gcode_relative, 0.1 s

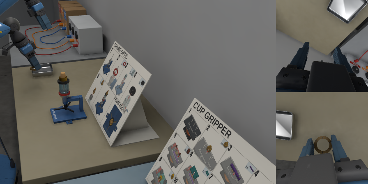R 441 -50 113, 37 15 -92, 39 -92 0, 45. L 499 137 253, 41 -8 -91, -35 91 -24, 64. Base. Camera 602 -1659 702, 19 88 -42, 98 -20 2

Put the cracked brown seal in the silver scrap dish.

T1 G91 G1 X-5.1 Y21.6 Z-3.7 A0.2 B-0.4 C3.1 S35.4
